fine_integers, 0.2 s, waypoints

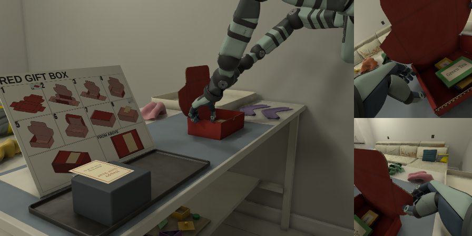R 601 -142 920, 1 74 -67, 99 -8 -7, 17, tips 13 24 105, 18 53 106, 4 54 106, -10 54 103. L 549 128 854, -5 -37 -93, -99 11 1, 44, tips 12 -14 104, 18 -72 105, 4 -68 105, -10 -68 102. Base. Camera 189 1193 1123, 39 -89 -23, -91 -41 1
60089,-14186,92003,-18100,-16123,-7348,1734,1306,2368,10468,1813,5302,10565,365,5421,10575,-1015,5354,10259,54904,12756,85429,18820,-21080,3578,4350,1233,-1385,10392,1795,-7227,10528,352,-6764,10536,-1047,-6786,10225,0,0,0

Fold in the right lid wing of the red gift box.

60061,-14130,91928,-18151,-16073,-7341,111,1215,3118,10477,1765,4279,10574,366,4453,10583,-1016,4377,10215,54213,12643,84518,18731,-21094,3224,2541,1347,-1756,10378,1677,-5590,10419,358,-6723,10542,-1045,-6778,10224,-10,-79,7
